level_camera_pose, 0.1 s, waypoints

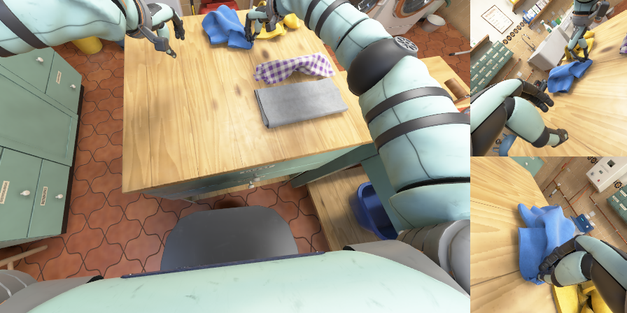R 67 379 584, -9 99 9, -70 -12 71, 0, tips 13 36 105, 18 47 105, 4 44 106. L -143 284 411, 8 97 25, -29 26 -92, 40, tips 12 -13 104, 17 -65 105, 3 -65 105. Base. Head -6 54. Camera 1219, 3 94 34, 100 -3 0
R517595396491599509430488571000t500500500i500500500m500500500 L464571353508597525471526408040t500500500i500500500m500500500 B500500500 E500500

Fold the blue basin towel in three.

R517593396492599509430488570000t500505500i500501500m500495500 L464571352508597525471526408040 B500500499 E500499
